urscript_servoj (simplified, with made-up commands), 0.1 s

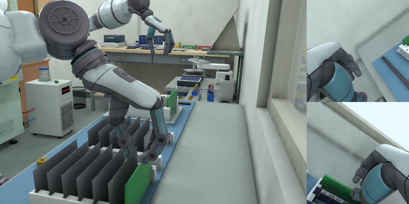R joints 142 70 -95 98 -110 68 -138, 820 -474 121, 6 -1 -100, 98 -18 6, 12, tips 22 42 153, 30 74 154, 6 75 154. L joints 151 65 -95 94 92 -71 16, 799 390 225, -1 0 -100, -97 26 1, 41, tips 22 -27 153, 30 -89 155, 6 -88 155. Torso joints 278. Base. Camera 885 -949 351, -8 96 -27, 100 9 2
right: servoj([2.4751, 1.2213, -1.6571, 1.7165, -1.9133, 1.1801, -2.4075])
right: rq_move(229)
right: set_thumb([0.022, 0.042, 0.153])
right: set_index([0.030, 0.074, 0.154])
right: set_middle([0.006, 0.075, 0.154])
left: servoj([2.6441, 1.1273, -1.6594, 1.6482, 1.6116, -1.2471, 0.2844])
left: rq_move(168)
left: set_thumb([0.022, -0.027, 0.153])
left: set_index([0.030, -0.089, 0.155])
left: set_middle([0.006, -0.088, 0.155])
set_torso([0.278])
set_base([0.000, 0.000, 0.0000])

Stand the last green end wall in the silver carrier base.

right: servoj([2.4662, 1.2379, -1.6663, 1.7066, -1.9146, 1.1577, -2.4278])
right: rq_move(230)
left: servoj([2.6398, 1.1273, -1.6613, 1.6471, 1.6107, -1.2434, 0.2832])
left: rq_move(167)
left: set_middle([0.006, -0.089, 0.155])
set_torso([0.280])
set_base([0.000, 0.000, 0.0001])
